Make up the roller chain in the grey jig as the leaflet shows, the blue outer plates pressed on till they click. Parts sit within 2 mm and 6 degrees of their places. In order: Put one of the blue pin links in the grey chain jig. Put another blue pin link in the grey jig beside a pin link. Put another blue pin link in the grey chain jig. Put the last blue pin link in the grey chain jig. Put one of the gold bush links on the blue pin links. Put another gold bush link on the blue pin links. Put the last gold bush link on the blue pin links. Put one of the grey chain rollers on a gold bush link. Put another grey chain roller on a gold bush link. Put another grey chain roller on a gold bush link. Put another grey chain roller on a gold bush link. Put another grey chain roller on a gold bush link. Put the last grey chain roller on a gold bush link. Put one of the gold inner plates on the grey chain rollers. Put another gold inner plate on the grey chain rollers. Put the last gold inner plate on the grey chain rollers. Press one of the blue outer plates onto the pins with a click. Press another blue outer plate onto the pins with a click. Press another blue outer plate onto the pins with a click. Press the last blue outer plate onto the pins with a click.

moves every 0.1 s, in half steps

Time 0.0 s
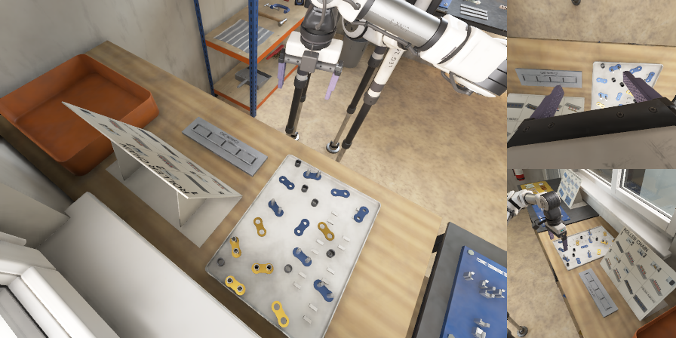C559 R533599370500600500594500467110e616568351

hold
R500494500
R500480500e500482500
R500464500e500464500
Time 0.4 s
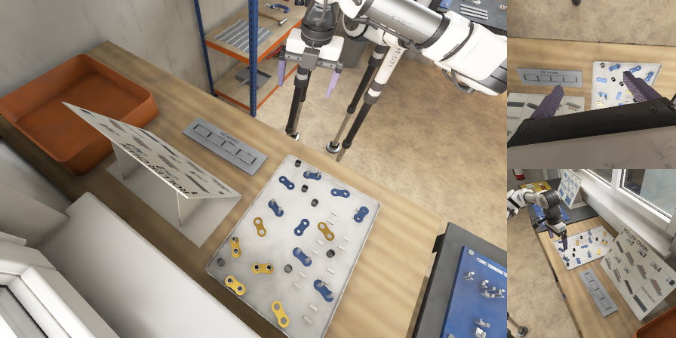C559 R533596370500600500594500467110e616567351

R500452500e500452500
R500452500e500452500
R500460500e500458500
R500474500e502470501
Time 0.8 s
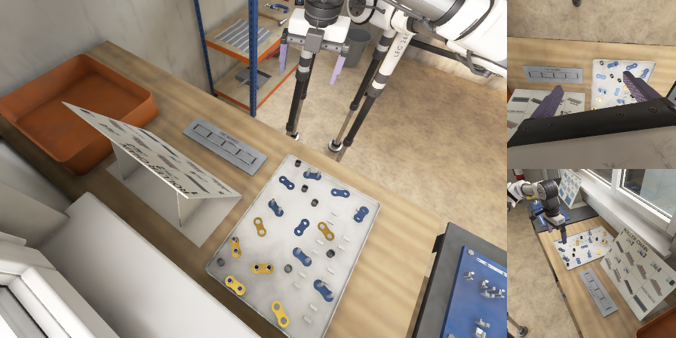C559 R533587370500600500594500467110e616557351

Re500486500
hold
hold
hold
hold
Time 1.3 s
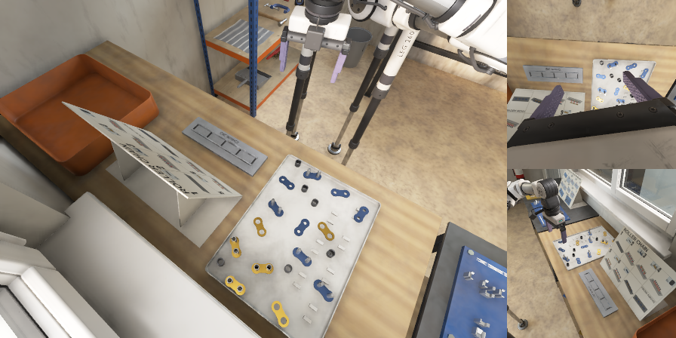C559 R533587370500600500594500467110e616555351

B501501499
B503505497
B506511492
B509518488
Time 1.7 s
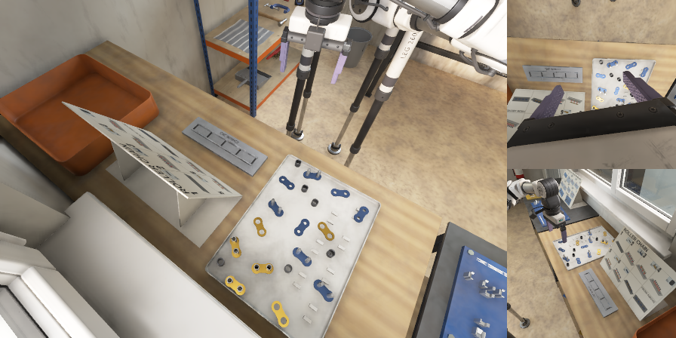C559 R533587369501600500594500465110e616555349

B512524484
B516529480
B519533476
B521537474
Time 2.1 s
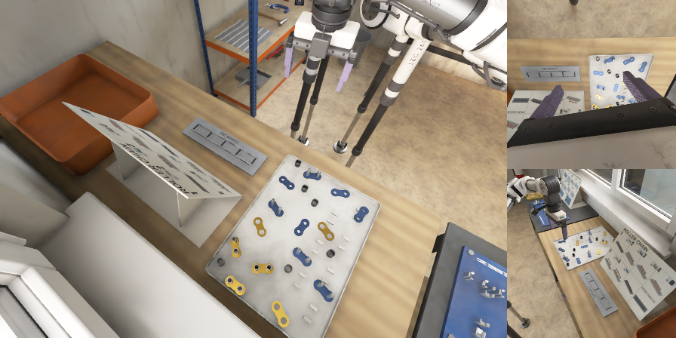C559 R535587363501600500592500460110e617555339

B522540472
B523542471
B524542470
B524542470
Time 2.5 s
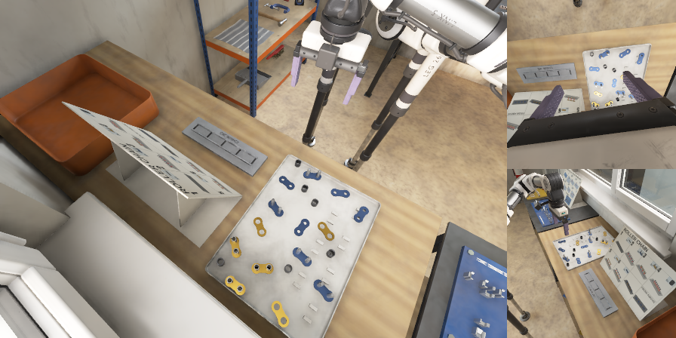C559 R538587354500600500588500452110e617555323

B523542470
B522540472
B521537474
B519533477
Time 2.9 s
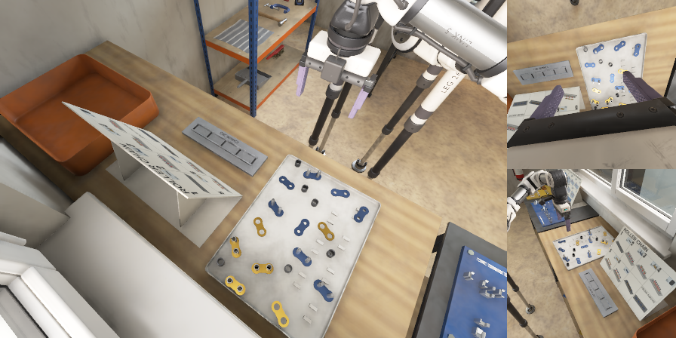C559 R539587345500600500584500445110e616555308

B516529479
B513524483
B509518487
B506512492
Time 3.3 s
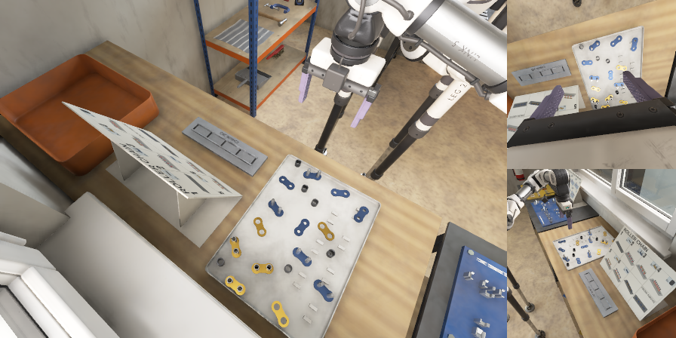C559 R540587340500600500581500441110e614555299

hold
hold
hold
hold
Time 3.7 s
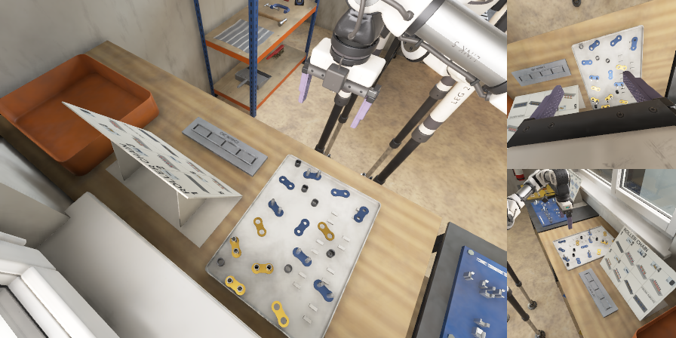C559 R539587340501600500581500441110e614555298

hold
R501514480500502500460e521494504
R503530459500504500460e541490507
R505550433500504500460e560478515
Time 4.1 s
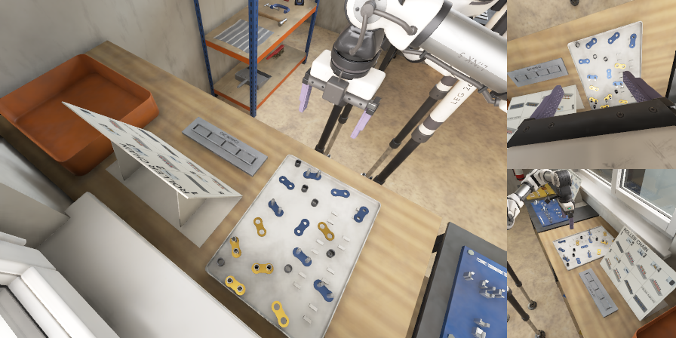C559 R540591335501600500580500440110e618554299

R507562416500506500500e564472519
R509570403499506502460e555496515
R510570402499508502465
R508572401499508502500
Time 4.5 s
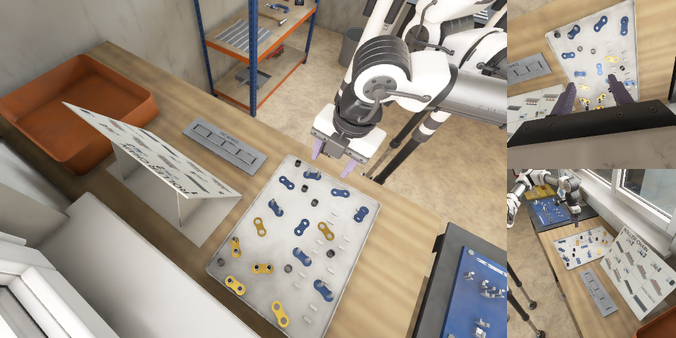C559 R542605315500600501577500436054e629554301

R507572403498508499500
R507572403498506499500
R509570403499506502500
R509572403499506502500
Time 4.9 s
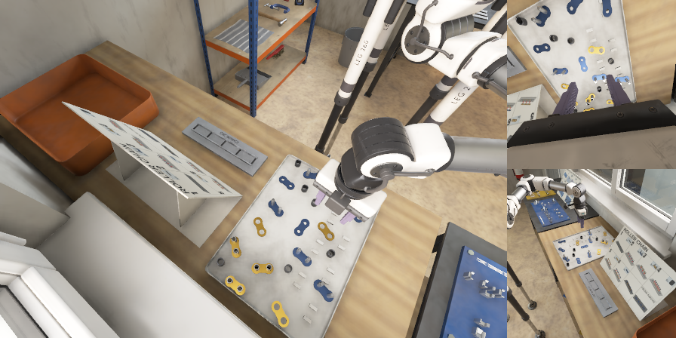C559 R543620295500600501573500432054e633564300

R507572403497508501500
R507572403498508499500
R507570403500508500500
R508570405499508502500
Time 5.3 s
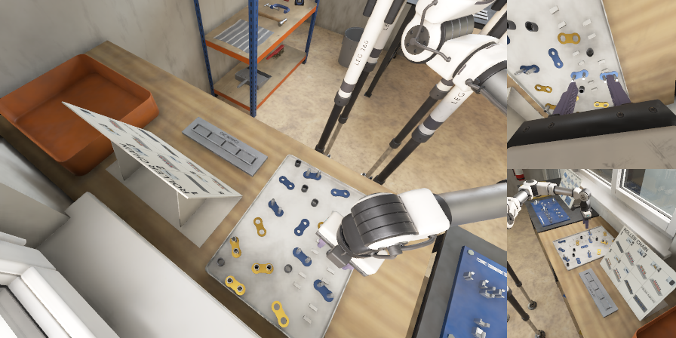C559 R545635275500600501569500428054e631572300

R505566411497506501500
R503552432498504499500
R500532455
R500516478499502502500
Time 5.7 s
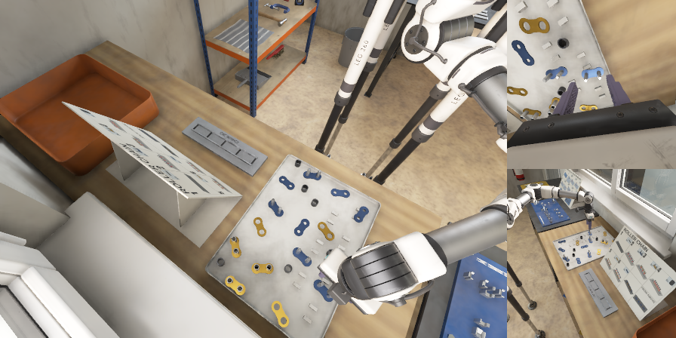C559 R545644263501600501568500426054e628577299

R500506491
R499502497
hold
hold
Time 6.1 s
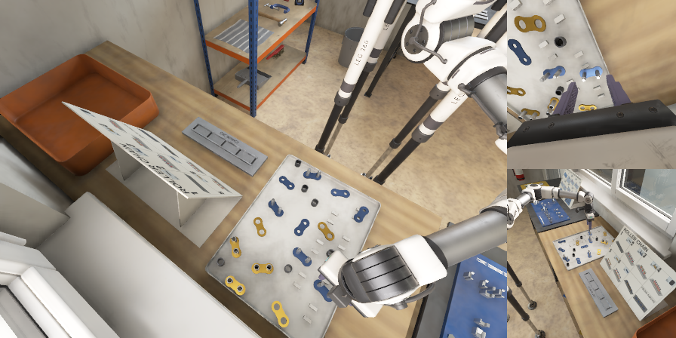C559 R545645262500600500567500426054e628577299

R500500500
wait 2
R496512498500504500500
R494522499500506500500
R492528498500506500500
R494524499500506500500
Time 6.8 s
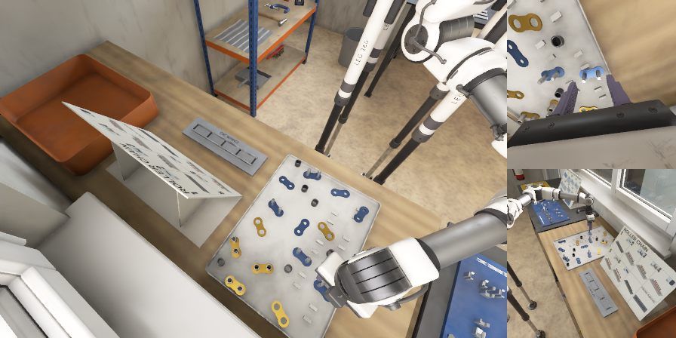C559 R544648262500600500565500424054e626579299

R496522498
R498522499
R500526500
R500530500
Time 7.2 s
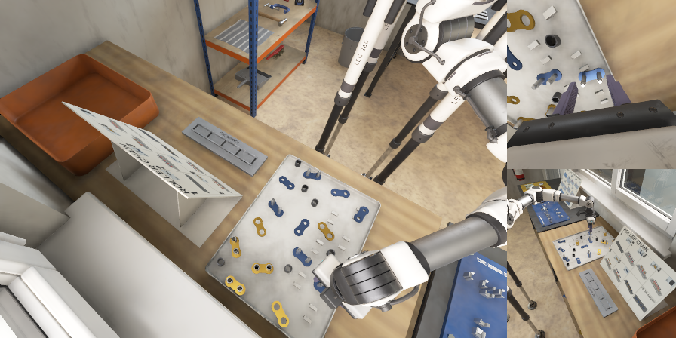C559 R544653262500600500564500423054e625582299

R500528500
R500522500
R500514500
R500508500
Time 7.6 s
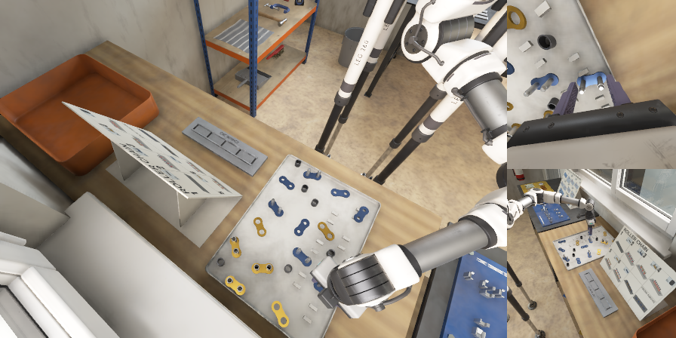C559 R544658262500600500563500423054e625584299

hold
hold
R500500500500500500460
R500500500500500500460
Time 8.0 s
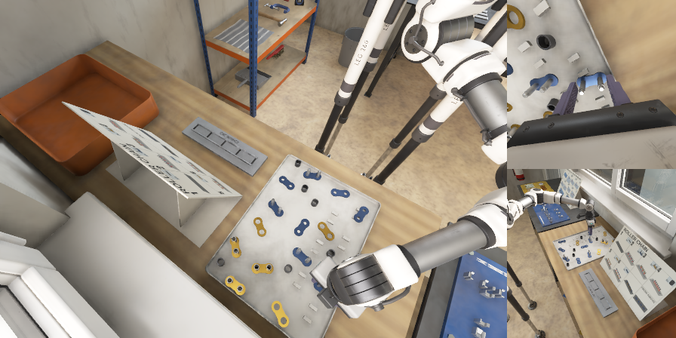C559 R544658262500600500563500423051e625584299

R500500500500500500460
R500500500500500500460
R500500500500500500490
R500500500500500500490
R500500500500500500490
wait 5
R499478502
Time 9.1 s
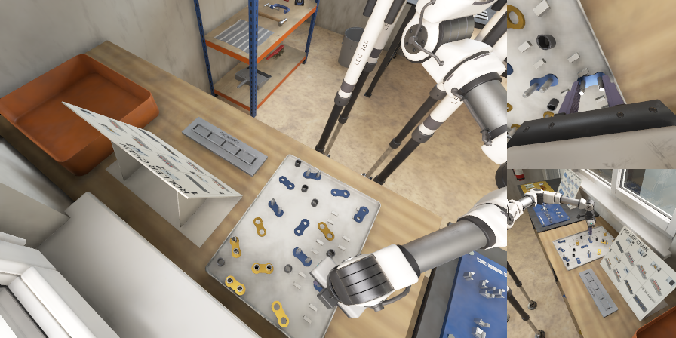C559 R544658262500600500563500423041e625584299

R495456509
R479440532500498500500e499478497
R463444560500496500500
R448462581500496500500
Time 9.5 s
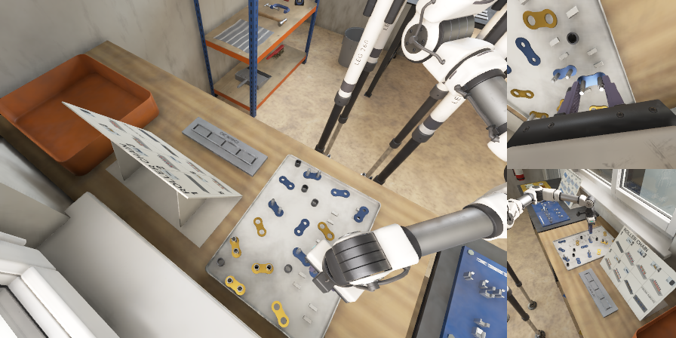C559 R539647270500600500565500424041e625580298

R441484594500496500500
R437498598500496500500
R437502598503494499500
R438500596503494499500
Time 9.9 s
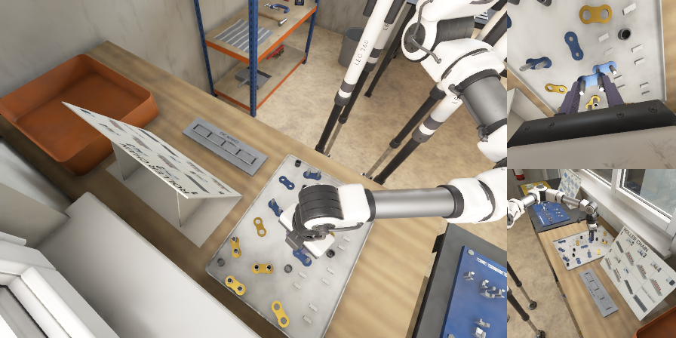C559 R526646290500600500568500427041e617579297

R439500599500494500500e442510495
R439500599499496502500
R437500598502496501500
R436500595502496501500
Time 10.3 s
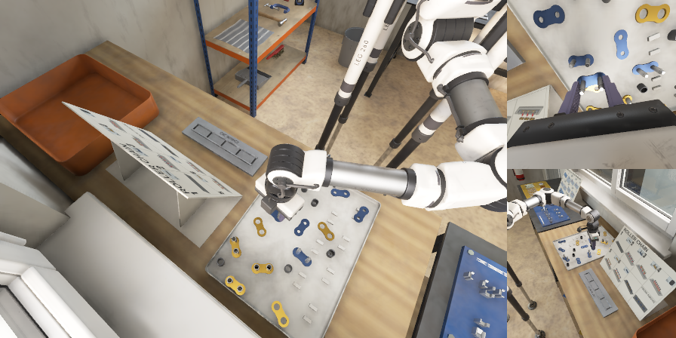C559 R513646310500600500570500429041e604580296

R435500597500494500500
R435500597500494500500e414508510
R435498597500496500500e411512516
R434500594500496500500
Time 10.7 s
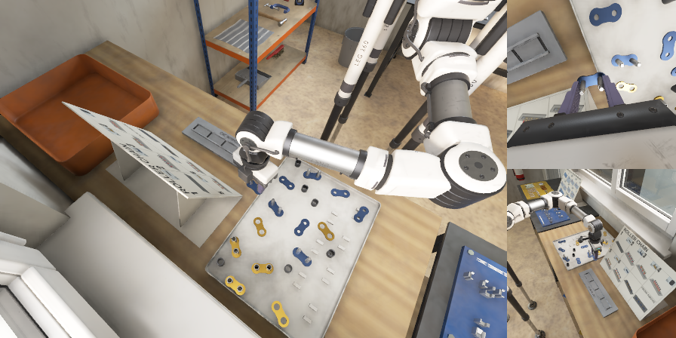C559 R500646331500600500573500431041e587582298

R432500593500494500500
R431500593502494501500
R431498593501496503500
R431498593499496502500
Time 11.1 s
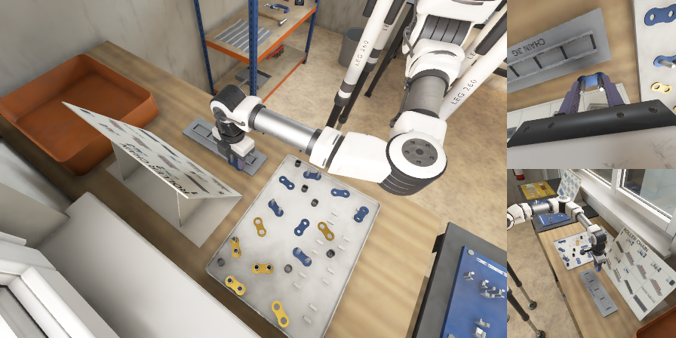C559 R486646350500600500575500434041e567582305

R431500593500494500500
R429500592500494500500e412512558
R429500592502494501500e416510563
R431498593e418500568
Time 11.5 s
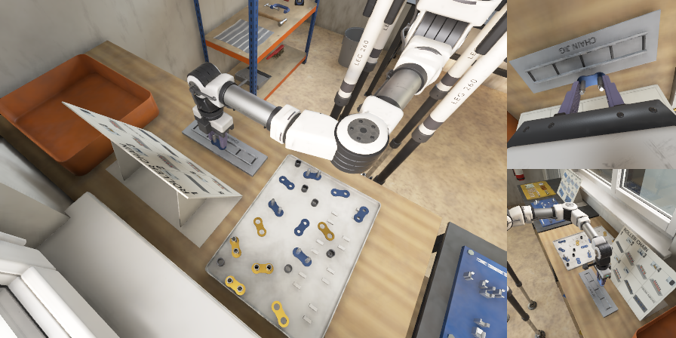C559 R471646369501600500578500438041e548584317

R431500591499496502500e423496573
R432502589499494502500e426500579
R435506584e435502579
R454512560502496501500e457506559
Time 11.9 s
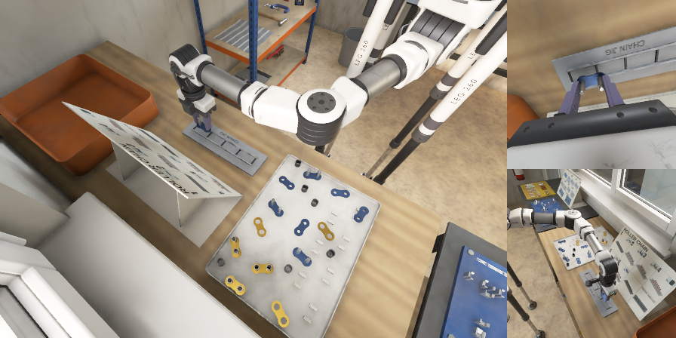C559 R458647387501600500580499440041e533583333

R475516532e478512534
R489514512e494508512
Re495500506
R497502501
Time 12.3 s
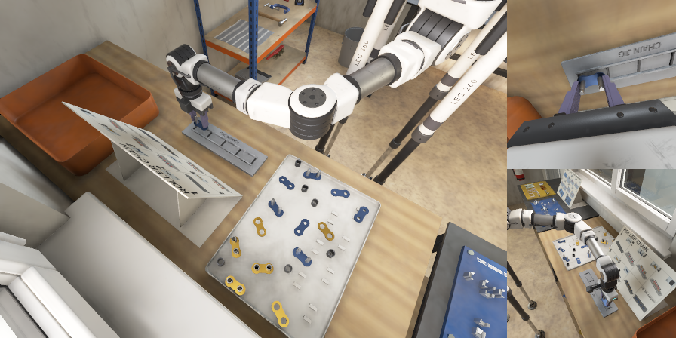C559 R456650389500600500581500441041e530585338

hold
R500500500
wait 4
R501500498
R503502495
R505506491
